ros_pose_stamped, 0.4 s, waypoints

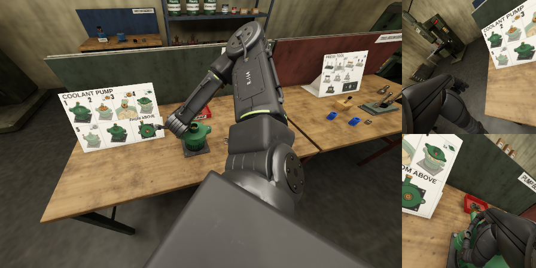R 433 -373 120, 19 1 -98, 44 -89 7, 8, tips 14 24 90, 16 53 92, 6 38 53, -8 36 47, -18 35 43. L 559 102 305, 0 0 -100, -100 0 0, 81, tips 13 10 103, 18 -89 104, 3 -90 105, -11 -90 102, -24 -88 86. Base. Head -56 48. Camera 99 -67 598, 38 -56 -74, -83 -56 0
right_pose: {position: {x: 0.4334, y: -0.3728, z: 0.1200}, orientation: {x: 0.969, y: 0.230, z: 0.092, w: 0.015}}
right_gripper: {position: 0.0084}
right_thumb: {thumb_x: 0.0144, thumb_y: 0.0242, thumb_z: 0.0896}
right_index: {index_x: 0.0163, index_y: 0.0529, index_z: 0.0923}
right_middle: {middle_x: 0.0056, middle_y: 0.0376, middle_z: 0.0530}
right_ring: {ring_x: -0.0081, ring_y: 0.0357, ring_z: 0.0470}
right_little: {little_x: -0.0184, little_y: 0.0353, little_z: 0.0429}
left_pose: {position: {x: 0.5587, y: 0.1021, z: 0.3055}, orientation: {x: -0.707, y: 0.707, z: 0.001, w: 0.000}}
left_gripper: {position: 0.0806}
left_thumb: {thumb_x: 0.0126, thumb_y: 0.0103, thumb_z: 0.1033}
left_index: {index_x: 0.0177, index_y: -0.0891, index_z: 0.1042}
left_middle: {middle_x: 0.0033, middle_y: -0.0896, middle_z: 0.1052}
left_ring: {ring_x: -0.0106, ring_y: -0.0901, ring_z: 0.1021}
left_little: {little_x: -0.0237, little_y: -0.0879, little_z: 0.0857}
base: {forward: 0.0000, left: 0.0000, turn_left: 0.000}
head: {pan: -0.970, tilt: 0.830}

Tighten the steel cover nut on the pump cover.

right_pose: {position: {x: 0.4369, y: -0.3721, z: 0.1199}, orientation: {x: 0.810, y: 0.584, z: 0.058, w: 0.004}}
right_gripper: {position: 0.0151}
right_thumb: {thumb_x: 0.0141, thumb_y: 0.0203, thumb_z: 0.0906}
right_index: {index_x: 0.0148, index_y: 0.0592, index_z: 0.0914}
right_middle: {middle_x: 0.0056, middle_y: 0.0364, middle_z: 0.0593}
right_ring: {ring_x: -0.0081, ring_y: 0.0342, ring_z: 0.0517}
right_little: {little_x: -0.0179, little_y: 0.0336, little_z: 0.0465}
left_pose: {position: {x: 0.5588, y: 0.1024, z: 0.3053}, orientation: {x: -0.707, y: 0.707, z: 0.002, w: 0.000}}
base: {forward: 0.0000, left: 0.0001, turn_left: 0.000}
head: {pan: -0.969, tilt: 0.830}
